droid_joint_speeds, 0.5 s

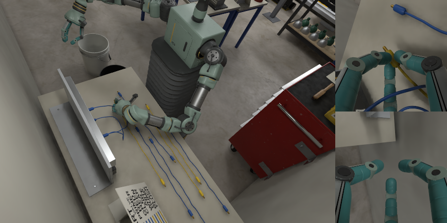R joints 79 53 -57 102 102 -94 104, 614 -273 292, 58 26 -77, 74 -56 37, 26, tips 0 -21 147, 18 11 147, -18 11 146. L joints 42 29 -42 91 114 -87 31, 509 42 58, -1 -78 -63, -86 33 -39, 8, tips 0 14 147, 7 -4 145, -11 -9 147. Torso joints 361. Base. Camera 794 625 1018, -45 -35 -83, -80 56 20

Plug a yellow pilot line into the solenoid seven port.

[0.00, 0.00, 0.00, 0.00, 0.00, 0.00, 0.00, 0.81, 0.000, 0.000, 0.000, 0.000, 0.000, 0.000, 0.000, 0.000, 0.000, 0.07, 0.13, -0.03, 0.42, -0.17, 0.03, 0.52, 0.96, 0.000, 0.005, 0.002, 0.003, -0.003, 0.002, -0.005, -0.003, 0.002, 0.000, 0.000, 0.000, 0.000]
